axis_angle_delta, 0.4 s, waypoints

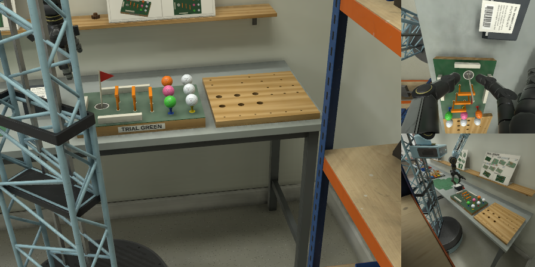R 255 229 175, 11 0 -99, 77 63 9, 33, tips 0 -29 175, 30 125 157, 0 27 178, -30 124 157. Base. Camera -861 -1033 832, 73 48 -50, 53 -85 -3

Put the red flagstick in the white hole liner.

done
